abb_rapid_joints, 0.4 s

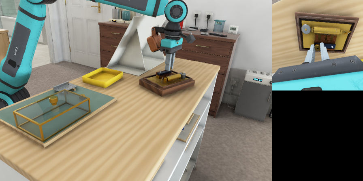R joints -18 21 80 0 79 -153, 829 244 75, 1 0 -100, -15 -99 0, 18. Camera 1044 -549 334, -38 82 -42, 90 44 5
MoveAbsJ [-17.7,20.7,79.8,-0.3,78.8,-153.4], vmax, fine, tool0;
g_MoveTo 17.7;

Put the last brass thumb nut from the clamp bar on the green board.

MoveAbsJ [-17.3,20.4,79.3,-0.1,80.2,-150.7], vmax, fine, tool0;
g_MoveTo 11.7;
